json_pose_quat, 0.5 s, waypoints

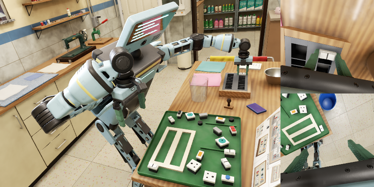R 380 -359 337, 0 0 -100, 0 -100 0, 110. L 515 663 58, 0 2 -100, 98 21 0, 44. Base. Camera 828 -805 757, -58 66 -48, 79 59 -16
{"right": {"position": [0.380, -0.359, 0.337], "rotation": [0.001, 1.000, 0.000, -0.001], "gripper": 0.110}, "left": {"position": [0.515, 0.663, 0.058], "rotation": [0.005, -0.628, -0.778, -0.007], "gripper": 0.044}, "base": [0.000, 0.000, 0.000]}

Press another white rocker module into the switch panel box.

{"right": {"rotation": [0.000, 1.000, 0.000, 0.000]}, "left": {"position": [0.515, 0.663, 0.066], "rotation": [0.000, -0.632, -0.775, -0.006], "gripper": 0.058}, "base": [-0.001, 0.000, 0.000]}
